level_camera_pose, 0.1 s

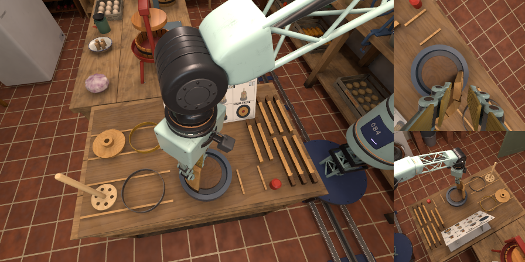R -18 512 181, -1 100 -3, -58 -4 -81, 34. Camera 1593, -2 86 51, 100 2 0
R495628295499600497442496419034

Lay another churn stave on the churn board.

R496632295497600496442495418034
